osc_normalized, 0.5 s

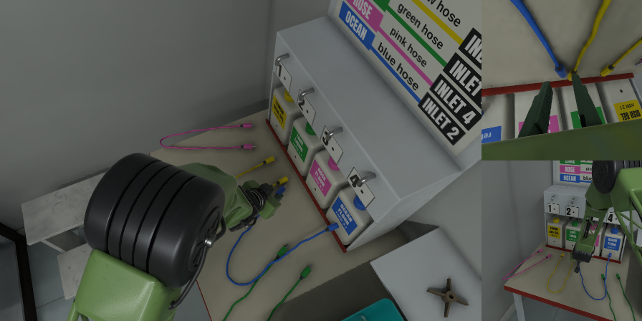R 987 -80 42, 64 -26 -72, 38 93 0, 32. Base. Camera 558 -154 1015, 44 19 -88, 39 -92 -1

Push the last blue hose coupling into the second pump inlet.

[0.150, -0.072, -0.196, -0.004, -0.003, 0.039, 0.38, 0.000, 0.000, 0.000]
